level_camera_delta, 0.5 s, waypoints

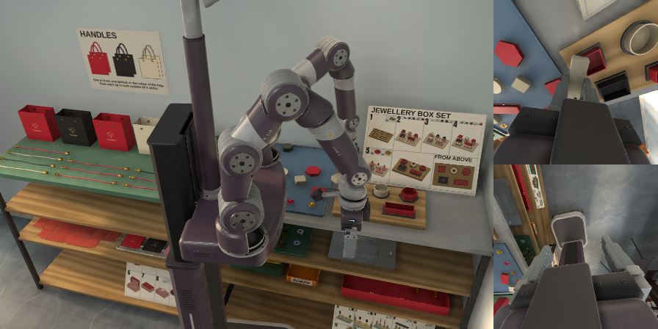R 220 871 893, 0 100 0, -15 0 -99, 94. L 305 1022 1405, 0 100 1, 58 1 -82, 28. Base. Camera 1122, -3 57 82, 100 6 0

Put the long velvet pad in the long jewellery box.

R500500500500500500500 L606499394499569500498 B500500500
